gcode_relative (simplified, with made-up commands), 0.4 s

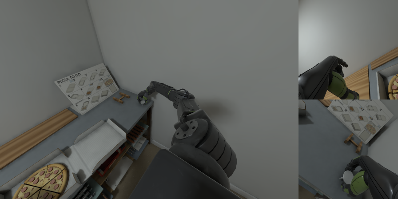R 513 -593 848, 0 0 -100, 99 15 0, 34, tips 16 22 124, 24 69 125, 6 72 125, -10 41 62, -21 40 56. L 459 278 1003, 68 19 -71, -68 -18 -71, 57, tips 15 2 125, 15 -96 126, 6 -44 74, -10 -40 66, -21 -39 60. Base. Head -55 40. Camera 72 -71 1452, 44 -63 -64, -82 -58 0

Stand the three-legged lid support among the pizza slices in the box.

T1 G91 G1 X0.9 Y-0.2 Z17.4 A0.0 B0.0 C0.0 S29.3
T1 M100 (thumb) 0.2 1.8 0.5
T1 M100 (index) 0.0 -1.2 0.2
T1 M100 (ring) 0.1 1.2 -1.4
T2 G91 G1 X1.1 Y2.1 Z-1.0 A0.6 B1.1 C-2.0 S56.7
